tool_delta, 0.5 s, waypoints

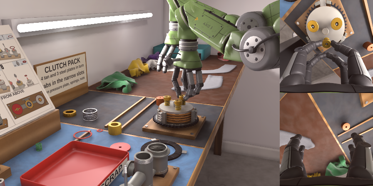R 144 250 1173, 0 100 0, -81 0 -59, 126, tips 18 -74 147, 18 74 146, -18 74 146, -18 -74 147. L 153 290 917, 0 100 0, -49 0 87, 17, tips 19 16 146, 18 -16 146, -18 -5 142, -18 5 142. Base. Camera 391, 0 29 96, 100 1 0

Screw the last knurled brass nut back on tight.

R500500500500500500500t500500500i500500500m500499501r500500500 L507485500500501605486t500496498i500505498m500502498r500497498
